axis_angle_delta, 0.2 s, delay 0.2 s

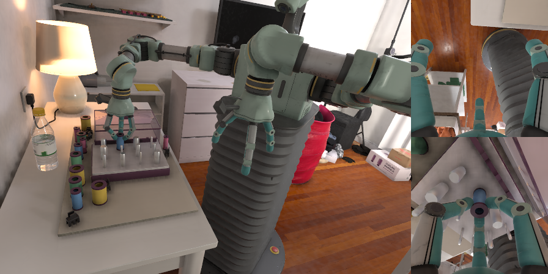R 429 -389 112, 2 -2 -100, -98 20 -2, 21, tips 0 -19 146, 17 9 146, -16 9 146. L 443 92 268, 0 0 -100, 0 -100 0, 142, tips 0 82 147, 71 -41 147, -71 -41 147. Base. Camera 950 280 553, -77 -46 -45, -56 81 14

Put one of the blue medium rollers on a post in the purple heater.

right position: -0.1 0.0 -0.7; rotation: 0.09 -0.98 0.17 0.1; gripper: 0.7; thumb: 0.0 1.3 -0.6; index: -1.5 -1.1 -0.9; middle: 1.4 -0.8 -0.8
left position: 0.0 0.0 0.0; rotation: -0.67 -0.74 0.07 0.1
